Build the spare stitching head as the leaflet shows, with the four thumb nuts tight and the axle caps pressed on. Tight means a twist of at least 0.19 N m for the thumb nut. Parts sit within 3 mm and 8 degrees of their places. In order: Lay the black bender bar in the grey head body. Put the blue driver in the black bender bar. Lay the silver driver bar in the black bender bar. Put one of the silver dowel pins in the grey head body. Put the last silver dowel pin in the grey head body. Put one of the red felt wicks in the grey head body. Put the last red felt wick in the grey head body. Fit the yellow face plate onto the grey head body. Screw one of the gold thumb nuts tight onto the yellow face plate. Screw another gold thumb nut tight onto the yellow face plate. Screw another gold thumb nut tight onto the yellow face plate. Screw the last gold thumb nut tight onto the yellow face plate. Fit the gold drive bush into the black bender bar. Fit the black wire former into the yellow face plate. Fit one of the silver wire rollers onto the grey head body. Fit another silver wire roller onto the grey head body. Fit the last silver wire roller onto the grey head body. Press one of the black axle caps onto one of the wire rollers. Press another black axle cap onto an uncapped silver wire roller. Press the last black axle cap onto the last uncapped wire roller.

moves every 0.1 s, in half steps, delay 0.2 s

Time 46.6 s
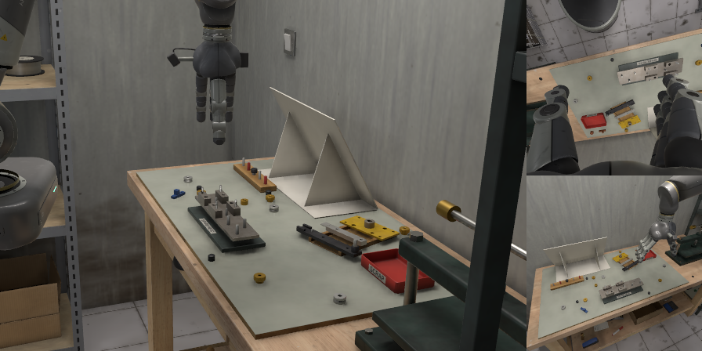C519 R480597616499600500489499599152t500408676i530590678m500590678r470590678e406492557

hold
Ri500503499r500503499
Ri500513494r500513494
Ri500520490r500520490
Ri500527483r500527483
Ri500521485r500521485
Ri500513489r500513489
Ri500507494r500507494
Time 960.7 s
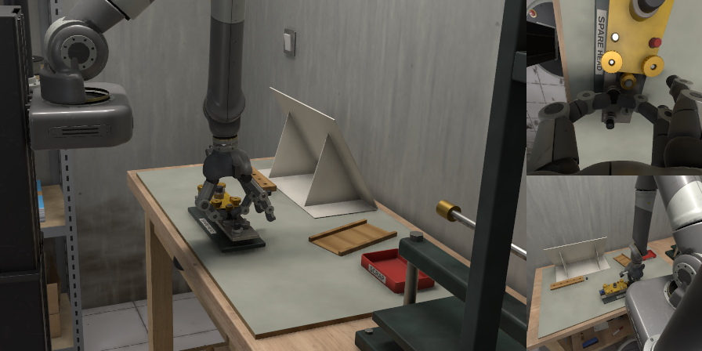C519 R486661638505600504590494543007t500483657i530595676m500513660r470595676e475495634

Rt500507497m500487493
R497500500t500506497m500488493
R497498500m500488494
Rm500489494
R499496502t500505498
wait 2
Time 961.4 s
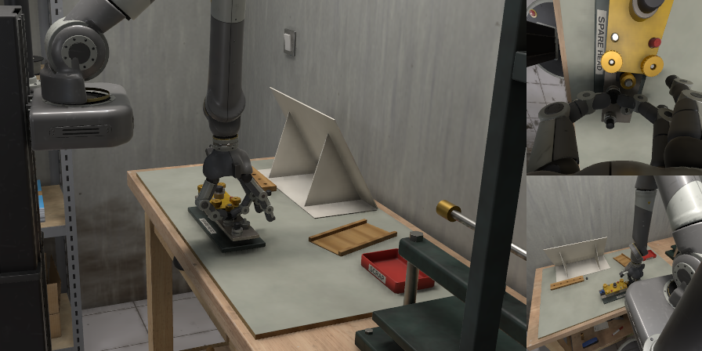C519 R486661638505600504590494543007t500483657i530594676m500513660r470595677e475494634

hold
hold
Rm500490494
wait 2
Rt500503499m500495497
Rt500499500m500499500
Rt500498500m500501500
Rt500497500m500503500
Rt500496500m500504500
Rt500493500i500509496m500509499r500509496
Ri500519490r500517491
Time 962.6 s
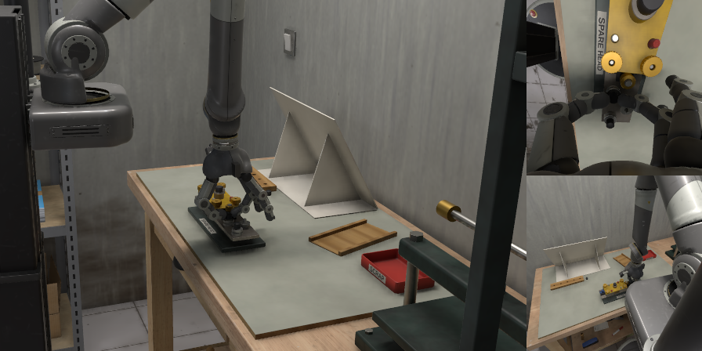C519 R486660639505600504590494543013t500480658i530594676m500516661r470595677e474494634

Rr500517490
Ri500516490m500502500r500514491
Ri500513490r500512491
R500498500i500510492r500510491
R498494499i500506495r500507493
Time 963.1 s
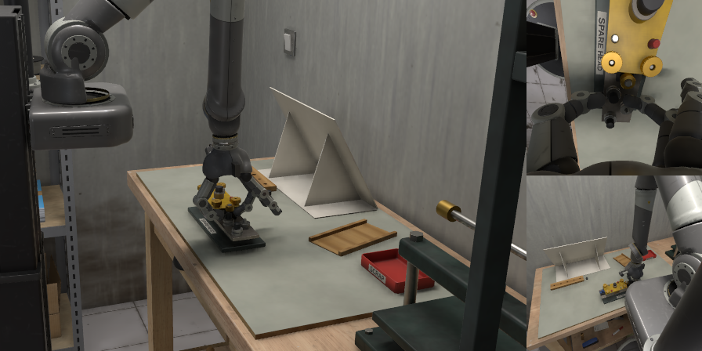C519 R486660638505600504590494543026t500474658i530616664m500524660r470615665e474494634

R498490499r500505496
R500486500i500502499
R500480500
R500476500
R498480499
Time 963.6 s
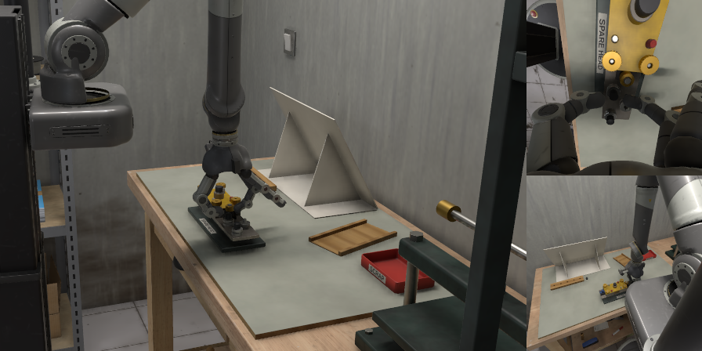C519 R486657638505600504590494543027t500473658i530625657m500524660r470625657e472492634

hold
Ri500502498r500501499
R502500501
hold
R500496500
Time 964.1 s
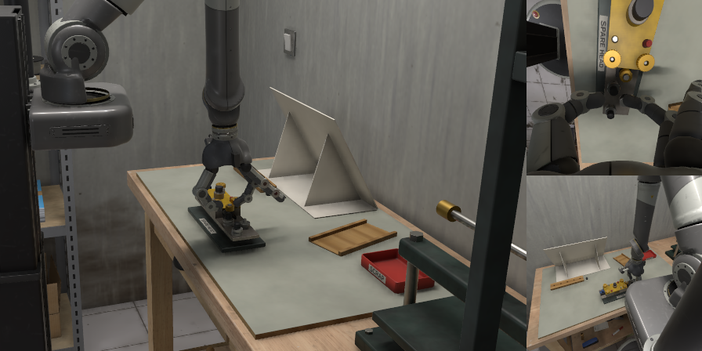C519 R486654638505600504590494543027t500473658i530623659m500524660r470624658e469488633

R500490500
R500480503
R503468510
R505466527
R510478549500504500500
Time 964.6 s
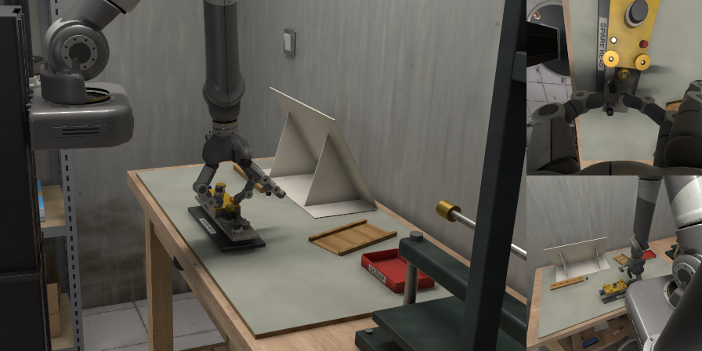C519 R486650639505600504590494543027t500473658i530623659m500524660r470623658e465485632

R516490566500506500500
R517496572500504500500
R517498572501504498500
R517498572501506498500
R516498574500506500500
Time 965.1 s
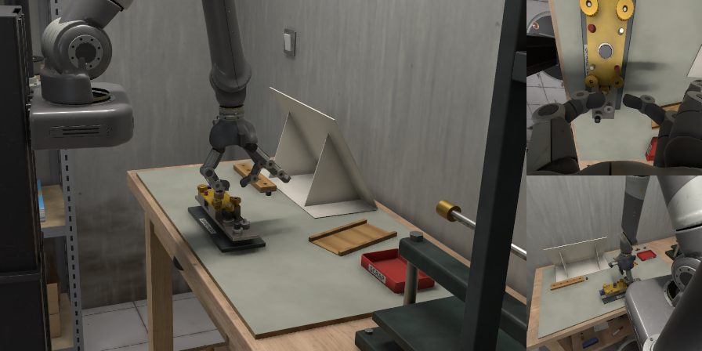C519 R490646657506600504592493540027t500473658i530623659m500524660r470623658e458484643

R516500574500504500500
R517502572501504498500
R516504571501506498500
R514510570501506498500
R511520570501504498500
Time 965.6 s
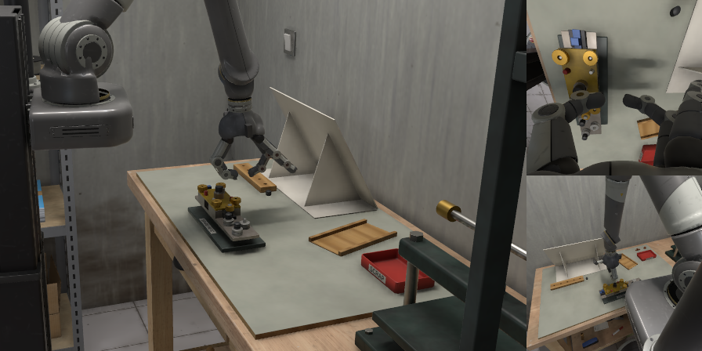C519 R494646677506600504594493534027t500473658i530623659m500524660r470623658e454488657

R511528567501504498500
R511530564501506498500
R511530564
R512532565500504500500
R515532565501506498500
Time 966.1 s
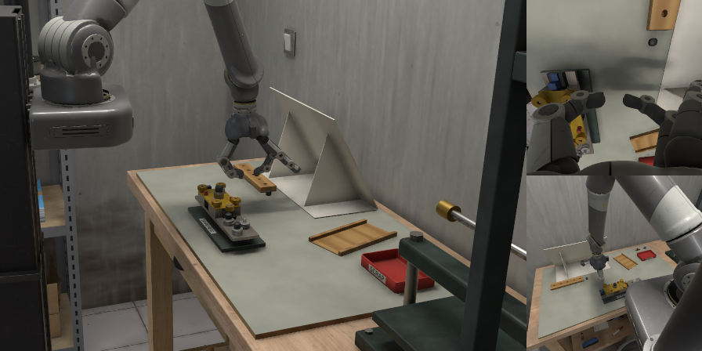C519 R497653694507600504595492530027t500473658i530623659m500524660r470623658e453496667

R516532564
R525530558501504498500
R539528551
R545526540
R543520529
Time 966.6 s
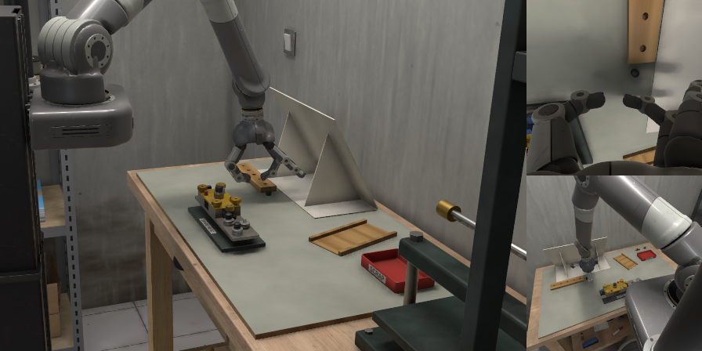C519 R504663713507600503596492526027t500473658i530623659m500524660r470623658e454512681

R532512520
R521508512
R511504506
R505500504
hold
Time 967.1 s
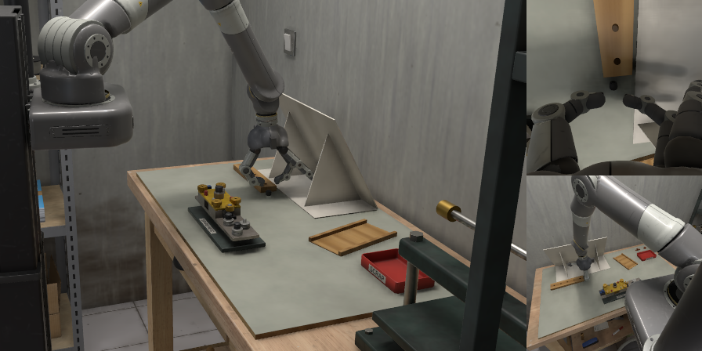C519 R512666718507600503596492526027t500473658i530623659m500524660r470623658e458520683

hold
hold
R500504500
R499508502
R499510502
R498510503
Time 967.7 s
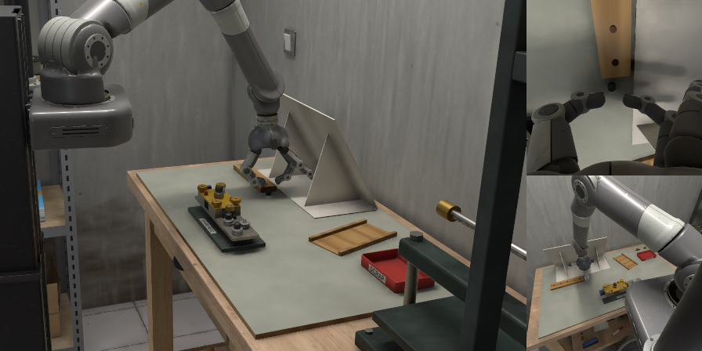C519 R512667718508600503596492526027t500473658i530623659m500524660r470623658e458520683

R498510503
R498510503
R499510502
R499510502
R500510500
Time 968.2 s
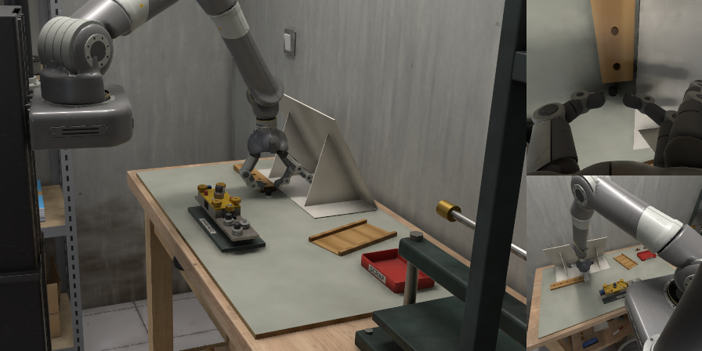C519 R511670719508600503596492526027t500473658i530623659m500524660r470623658e458523684

R500510500
R500510500
R500510500
R501510498
R501510498
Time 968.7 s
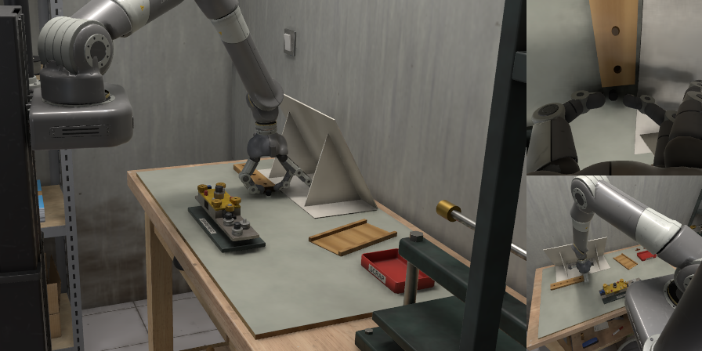C519 R511673719508600503596492526027t500473658i530623659m500524660r470623658e459525685

R500506500
R499502502
R500500500
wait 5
Rt500508500i500502498m500492500
Rt500501500m500498500r500501499
Rt500503499i500499500m500496498r500499501
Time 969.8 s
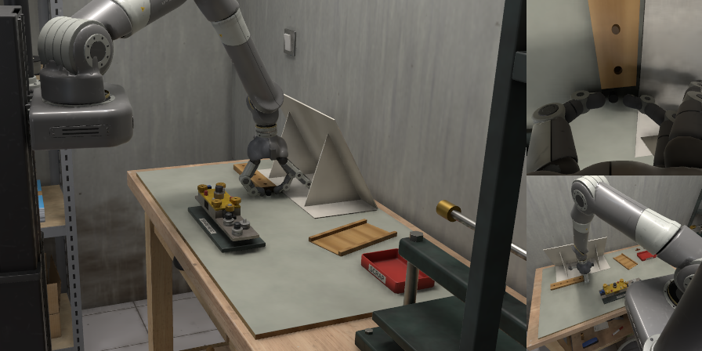C519 R511674719508600503596492526026t500474658i530623659m500524660r470623658e459526685

Rt500504498i500495504m500494497r500494505
Ri500493506m500493497r500491507
Ri500494505r500491507
Rt500504499i500495503m500496499r500492506
Ri500495503r500492505
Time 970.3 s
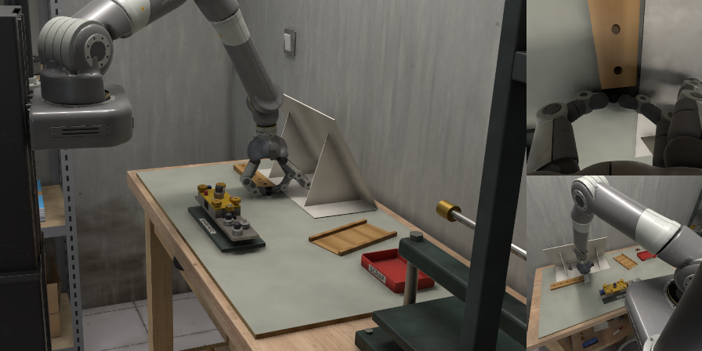C519 R511675719508600503596492526013t500479656i530615665m500516657r470618663e459526685

Rt500504499m500496499r500492505
Rt500504499m500495499r500493504
Ri500501499r500493504
Rt500504499m500494498r500493504
Rm500493497r500493504
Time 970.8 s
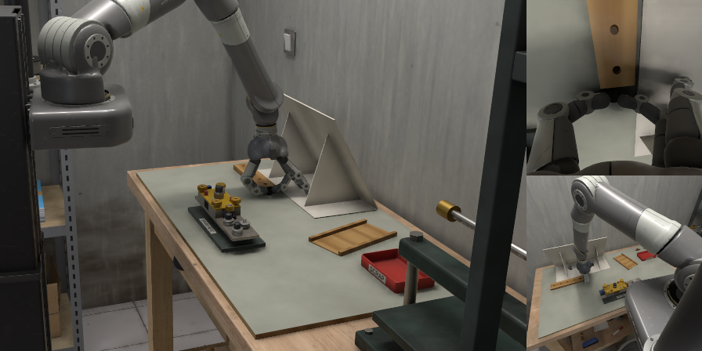C519 R512674719509600504596491526010t500481657i530606671m500515659r470607671e459526685

R496502499
R496500499t500505498
R497498498i500503498
R497496498
R498494499
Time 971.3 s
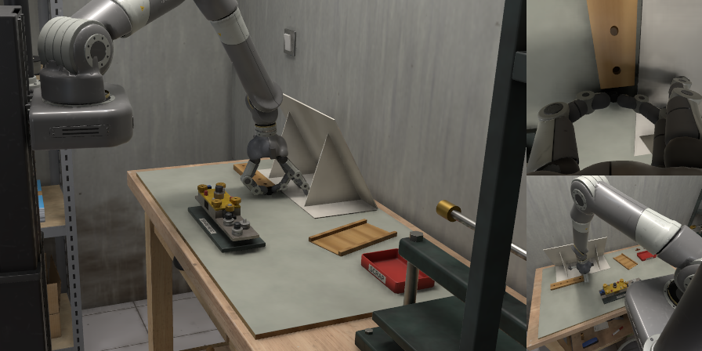C519 R511674720509600504596490526010t500482657i530604673m500515659r470603673e459525685

R500492500
R501494498
R501496498r500498501
hold
hold
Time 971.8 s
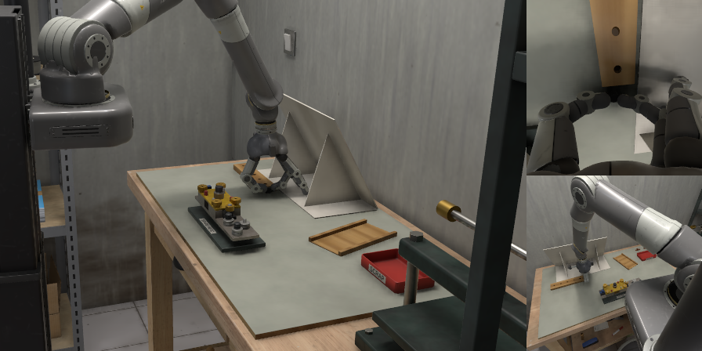C519 R511672719508600503596492526010t500482657i530603673m500515659r470600675e459524684

hold
R500494500
R500488500
R497476498
R492468494
R484466485
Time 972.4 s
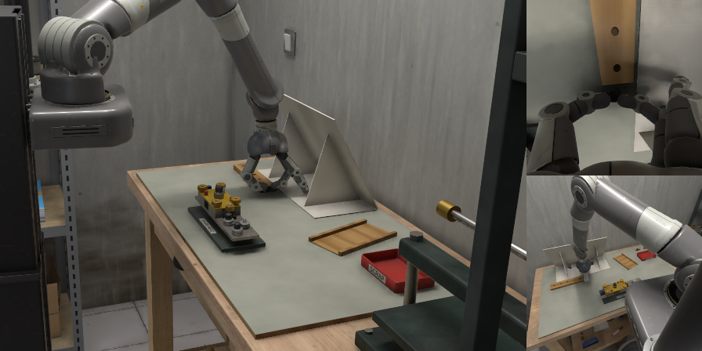C519 R511670719508600504596492526010t500482657i530603673m500515659r470598675e458522684

R473466473
R463470466500498500500
R461476462
R468478457499498502500
R477478454499498502500
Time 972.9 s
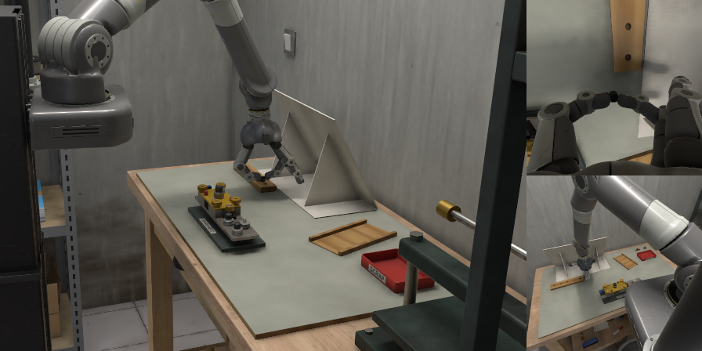C519 R504661713508600504596491527010t500482657i530604673m500515659r470598675e454510679

R485480448500496500500
R493482444
R497482442498498499500
R499482443497496500500
R498482445499496502500
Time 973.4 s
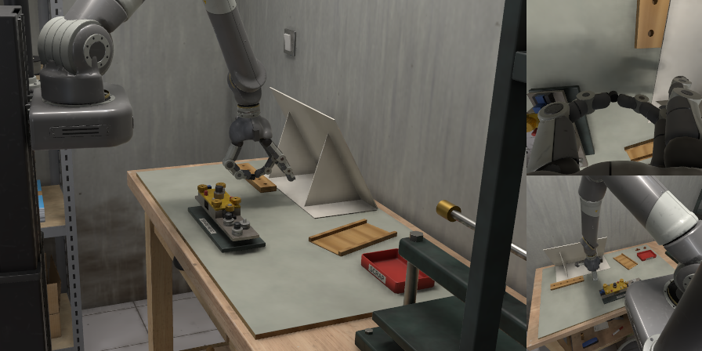C519 R500655699509600505595491529010t500482657i530604673m500515659r470598675e454500671

R499484443500498500500
R499482443500498500500
R496482443500496500500
R496482443
R497484442500498500500
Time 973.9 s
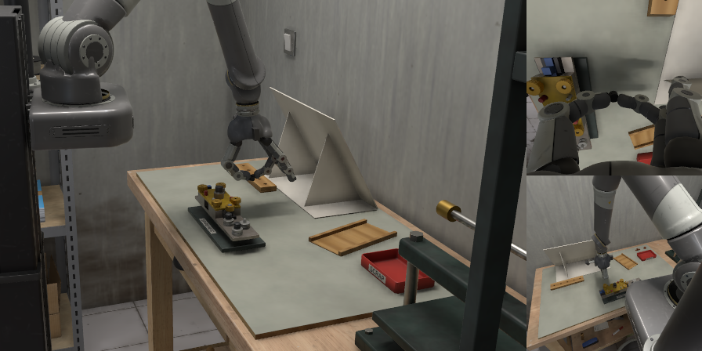C519 R499650683509599505594490532010t500482657i530604673m500515659r470598675e456492660

R497490442t500504499m500492496r500499500
R496496441499498502500
R496498441
R496500441500498500500t500502499i500507495m500496498r500502499
R496502441i500509494r500505497
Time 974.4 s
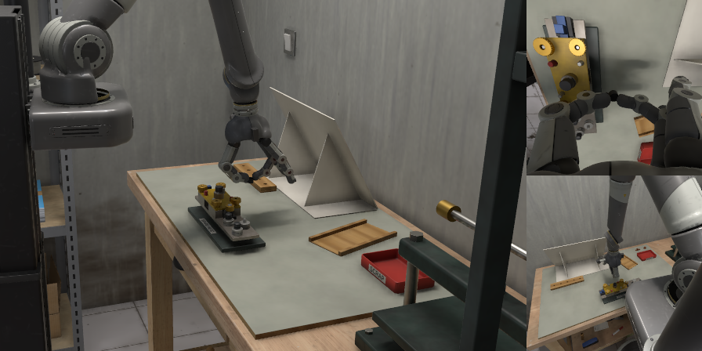C519 R498647668509599505593490534009t500482658i530604673m500514659r470597675e459488651

R494502439i500510493r500507496
R494502439499498502500r500507496
R494502439
R494502439
R496502441i500506496r500502499
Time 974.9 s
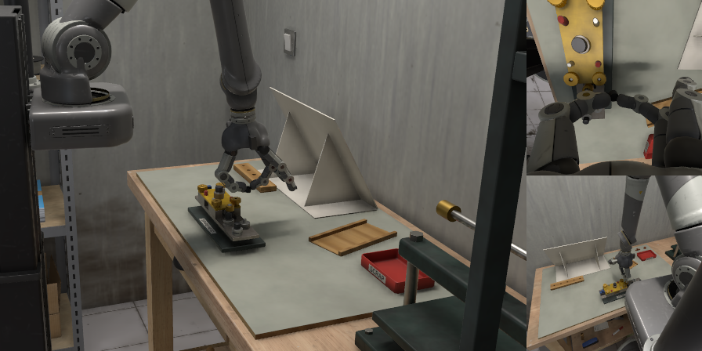C519 R497648650509600505593490536009t500482658i530609670m500514659r470604671e464485637

R495508442500498500500
R495514448
R496522466
R498528486
R500524497
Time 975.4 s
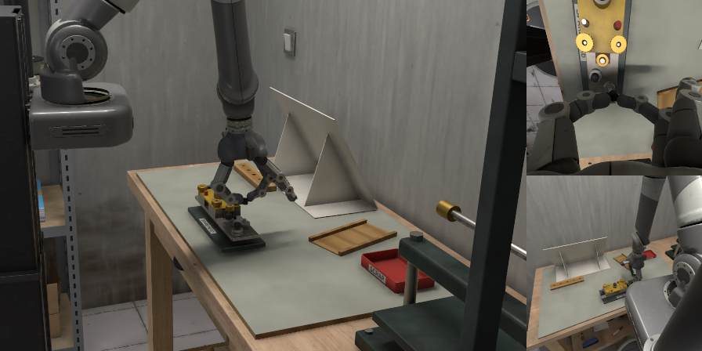C519 R496650635509599505592490537009t500482658i530613667m500514659r470607670e469487626

R500514500
R501506498
hold
hold
hold
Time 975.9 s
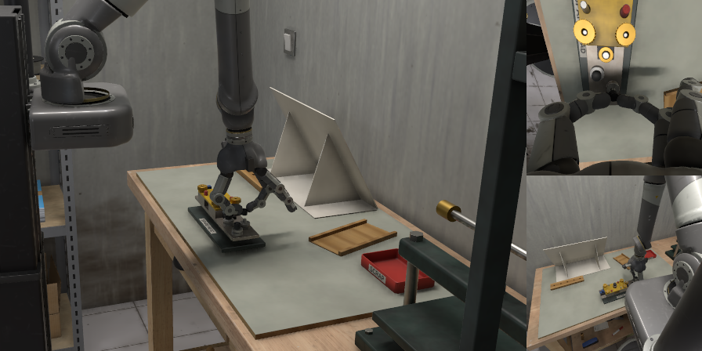C519 R496655634508600505592490537009t500482658i530613667m500514659r470607670e473490627

R498500499500500497500
R498500499501500496500
R500502500502500494500
R500504500502500494500
R500504500502500494500
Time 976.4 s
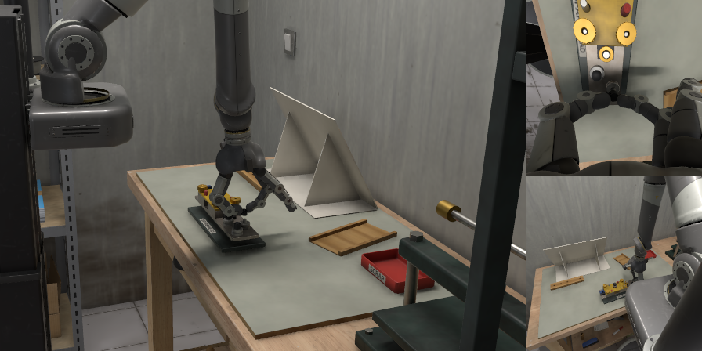C519 R496655634511599506592487537009t500482658i530613667m500514659r470607670e473490626

R500502500503500492500
R500502500
R500504500502500497500
R502504501
hold
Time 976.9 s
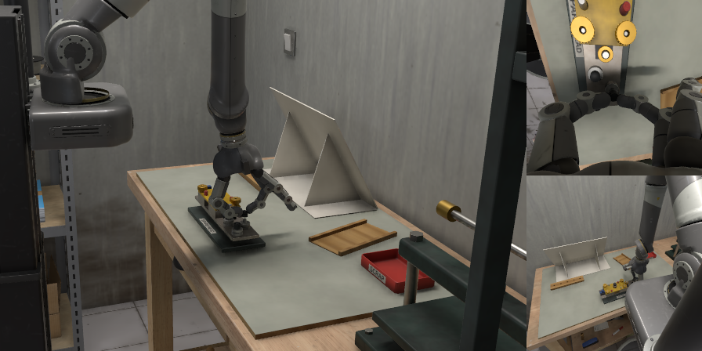C519 R496656634516598508591482537009t500482658i530613667m500514659r470607670e474491625

hold
hold
R500502500
hold
R498502499
R500502497
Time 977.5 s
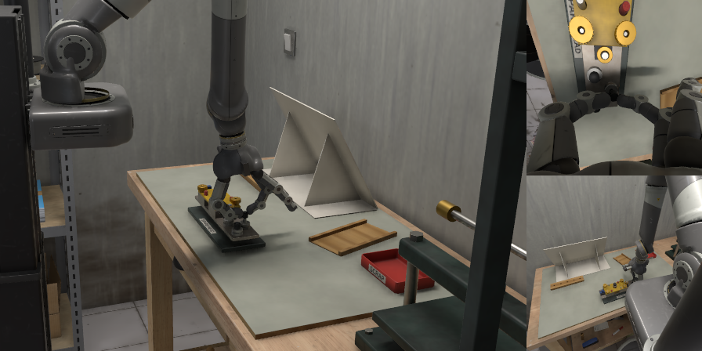C519 R496657634517598508591482536009t500482658i530613667m500514659r470607670e475492625

R501504498
hold
R500502500
R500502500
R500502500
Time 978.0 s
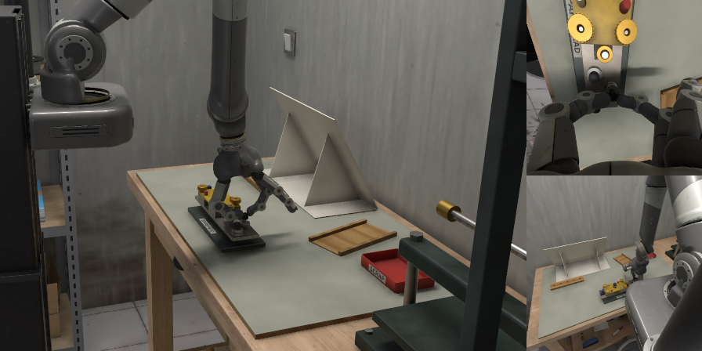C519 R496657633517598508591482536009t500482658i530613667m500514659r470607670e475492625

R500502500
R498502499
R498502499
R500502500t500503498m500496499r500501499
Rt500504498i500501499r500499500
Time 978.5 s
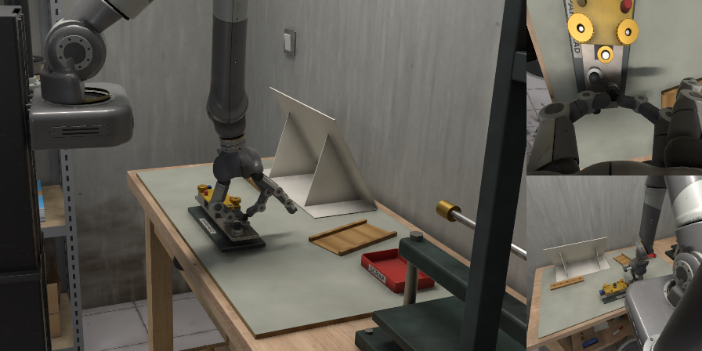C519 R496658633517598508591482536008t500482658i530613667m500513658r470607670e476493625

R500502500i500499500m500496498r500497502
R500502500t500505498i500498501m500494497r500494503
R500502500i500499501r500493504
R500504500i500501499r500493504
Rt500504498i500502499m500495498r500494503
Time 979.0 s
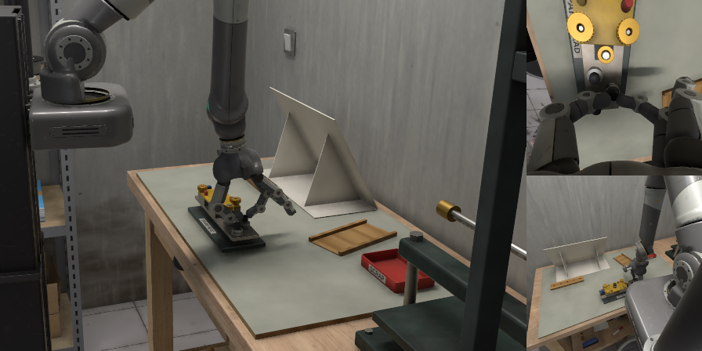C519 R496659633516598508591482536007t500483658i530607671m500514659r470602673e476493625

R500502500
R500504500
Rm500495498r500501500
R500500500t500503499i500503498
Rr500502499
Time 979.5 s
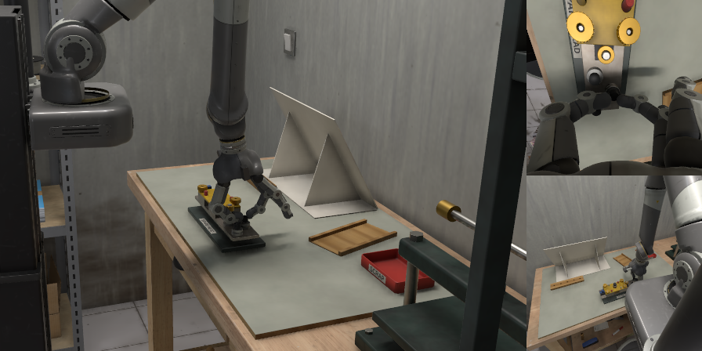C519 R496659633517598508591482536008t500483658i530607671m500514659r470596675e477494625

hold
hold
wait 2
R502502501t500506497i500503498m500491495r500504498
R502506501t500510495m500485492
R500508500t500511494i500501499m500482490r500501500
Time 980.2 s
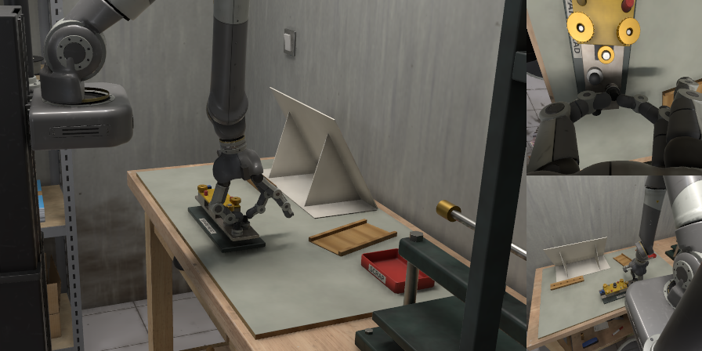C519 R496659633516598508591482536007t500483658i530610669m500514659r470599674e477494625

Rt500512494i500498501m500482490r500496502
R502508501r500495503
R502508501i500495503r500495502
Ri500494504
R502510501
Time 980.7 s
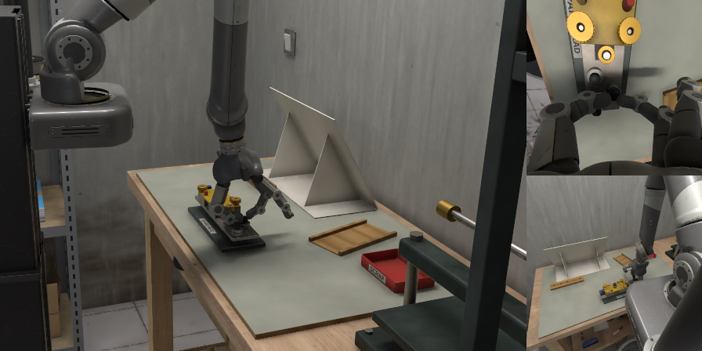C519 R496659633517598508591482536007t500483658i530608670m500514659r470597676e477494625

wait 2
Ri500501499
hold
Ri500500499
Ri500497501r500499500
Ri500495502
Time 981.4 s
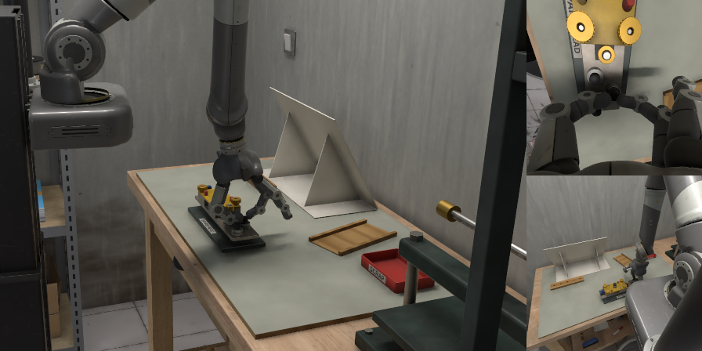C519 R496659633517598508591482536007t500483658i530604672m500514659r470595676e477494625

Ri500494503
R502508501i500494503
hold
R502510501
hold
hold
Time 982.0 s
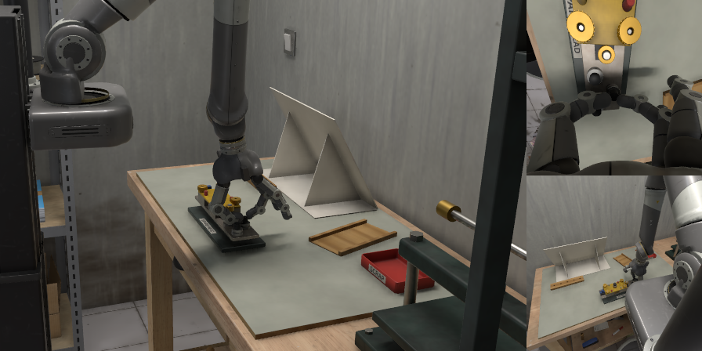C519 R496659633517598508591482536007t500483658i530596676m500514659r470594676e477494625

R502502501t500510495i500499500m500484492
R502504501t500509496m500486493
R502502501t500508495m500487493
R502500501t500507496m500488494
Rm500489494
R502498501
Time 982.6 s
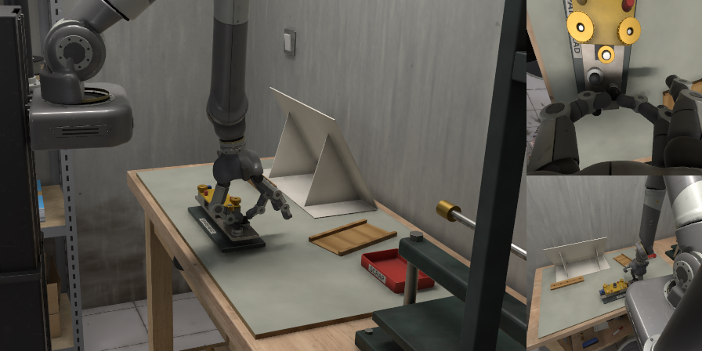C519 R496659633516598508591482536007t500483658i530594676m500514659r470594676e477494625

hold
R500496500t500506497m500490494
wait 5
R500500500
hold
hold
hold
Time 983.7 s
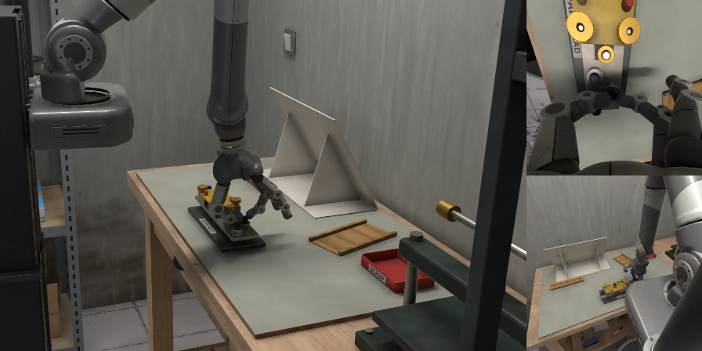C519 R496659633516598508591482536007t500483659i530594676m500513660r470594676e477494625

Rt500504498m500494496
Rt500501500m500499500
Rt500499500m500501500
Rt500497500m500503500
Rt500495500m500504500
Rt500493500i500506497m500507500r500506498
Rt500493500i500516491m500508500r500518491
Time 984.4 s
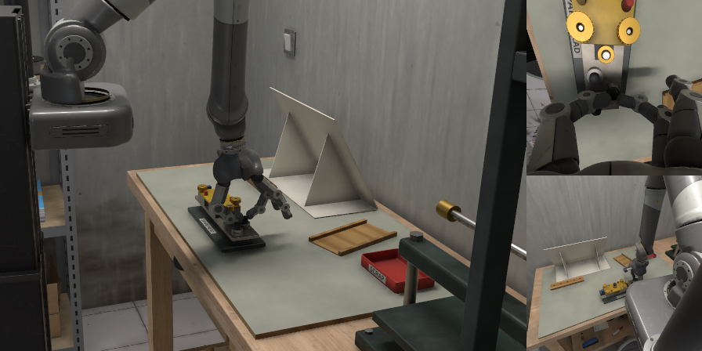C519 R496659633517598508591482536010t500481659i530594676m500515660r470594676e477494625

Ri500517491r500520489
Ri500516490r500518489
Ri500513491r500514490
Rt500499500i500512491r500509492
Rr500505495
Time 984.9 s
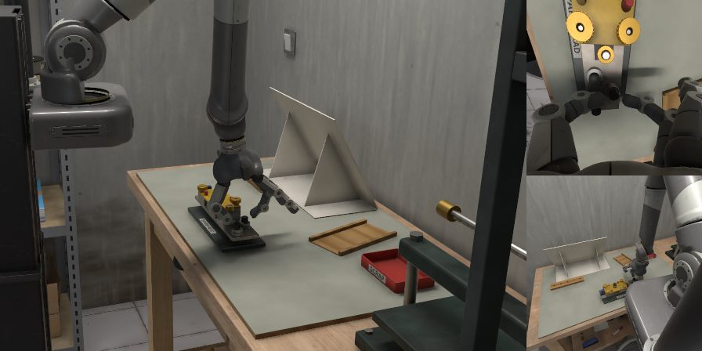C519 R496659633517598508591482536026t500474658i530612667m500523660r470614665e477494625

R500498500i500504496r500504496
R500494500r500505496
R500488500i500502498
R500484500r500504496
R500480500
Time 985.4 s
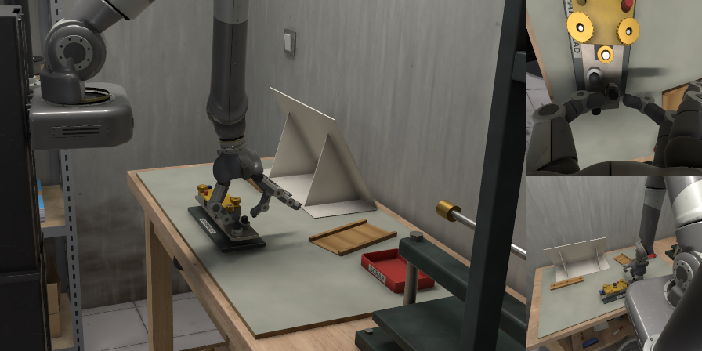C519 R496658633517598508591482536027t500473658i530621661m500524660r470622659e476492625

R500474500r500501499
R500468500
R497464500
R500468500
R500482500
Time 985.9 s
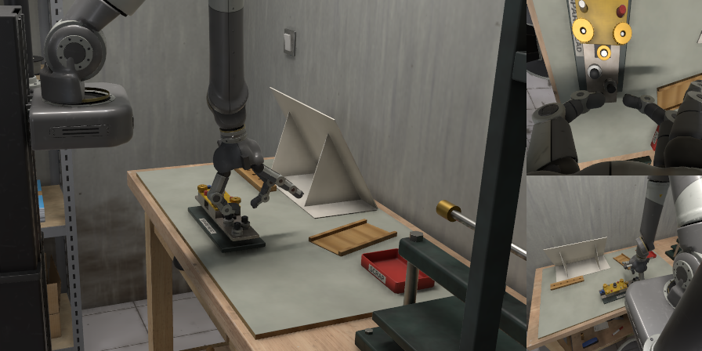C519 R496651633517598508591481536027t500473658i530623658m500524660r470625657e468485623

R500496500500500500500
hold
hold
R498494499t500494500m500507500
R500488500499500502500t500488503m500515506
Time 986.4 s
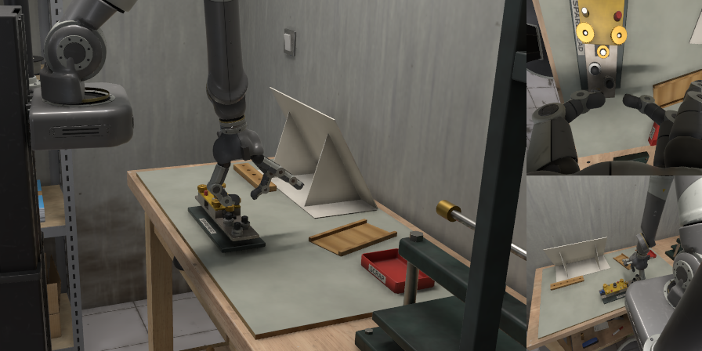C519 R496647634517598508591481537027t500473658i530623658m500524660r470625657e466484623

R500476500499500504500t500484512m500518516
R502464497498500506500t500475517m500525516
R511454486497500508500t500472513m500526510
R520448475495500509500t500471506m500527503
R529452459497500510500t500472502m500527501
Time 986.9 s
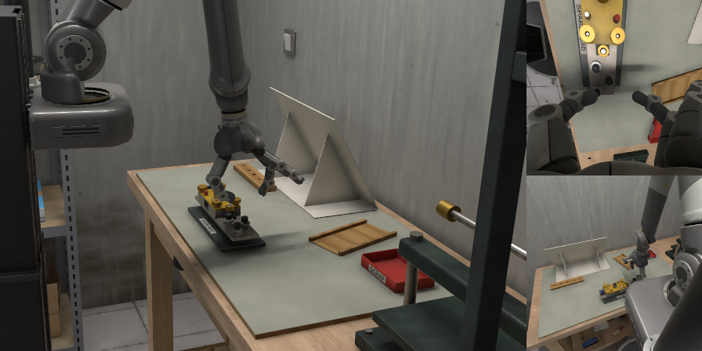C519 R496641633514599507592485537075t500452672i530623658m500550677r470625657e458478621

R535458449497500510500t500471499m500524500
R542464444497500508500t500483500m500519499
R543468442498500506500t500490500
R540470445498500506500
R538470448498500506500t500496499
